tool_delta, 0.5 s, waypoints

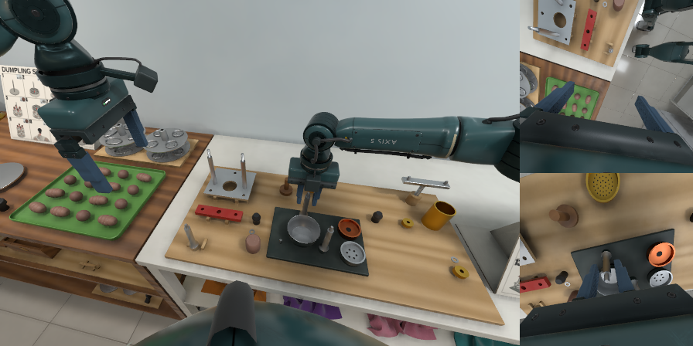R 125 439 370, 1 100 -1, 98 -1 -19, 29. L -235 235 286, 0 100 1, -8 1 -100, 110. Base. Camera 537, 0 68 73, 100 0 0

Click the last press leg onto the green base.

R503519421502500500500 L527500560500500435449 B500500500
